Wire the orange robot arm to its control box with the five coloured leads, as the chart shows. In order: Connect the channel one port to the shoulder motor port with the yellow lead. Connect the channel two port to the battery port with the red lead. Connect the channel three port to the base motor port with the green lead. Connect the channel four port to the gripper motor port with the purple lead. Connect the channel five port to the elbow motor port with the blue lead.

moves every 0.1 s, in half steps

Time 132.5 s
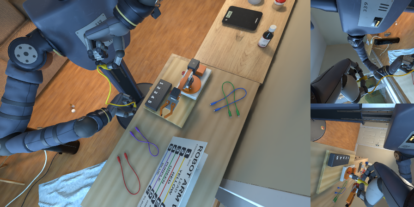C566 R455655317583556507488506599000t518535606i519555608m506545563r490542556l478542551e343627279 L450587318473563427594500465000t519465606i520445608m506455563r490456555l478458551e536561402

R563548596506478503500 L576582553510522497500t501489494i501511493
R558552595506478501500 L572584553511520495500t501487493i501512492
R554556595506480501500 L569586552509518495500t502485492i501514491
R554558593506480499500 L567590552509520495500t502484491i503515490
R552562593506480497500 L564592554509520495500e509542547
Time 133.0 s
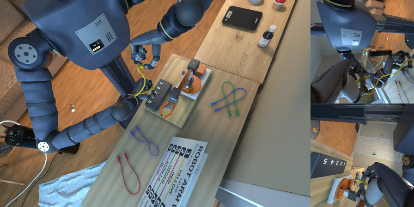C566 R473672347579555528467500594000t518535606i519555608m506545563r490542556l478542551e370645282 L471613334461570440584500446000t519465606i519445608m506455563r490456555l478458551e545580416

R548564592506480497500 L562592553509518493500e505536545
R541564583506482497500 L558592555511516493500
R532562572504486496500 L556590553511516493500
R522558551504490498500 L549582548509516493500
R514550532502494498500 L542570541509514495500
